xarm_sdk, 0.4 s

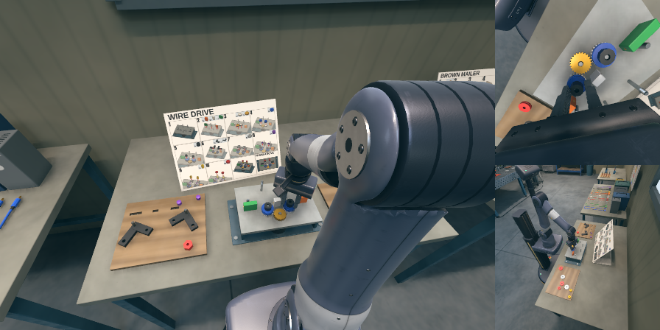R 374 -58 115, 0 0 -100, 56 83 0, 29. Base. Head -10 46. Camera 20 140 677, 69 -12 -72, -17 -99 0
arm.set_servo_cartesian([374.2, -57.8, 115.4, 180.0, -0.1, 145.9])
arm.set_gripper_position(223)
base.move(0.0, 0.0, 0.0)
head.move(-9.7, 45.9)

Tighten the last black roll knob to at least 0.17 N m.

arm.set_servo_cartesian([374.5, -58.0, 115.5, 180.1, -0.1, 145.7])
arm.set_gripper_position(0)
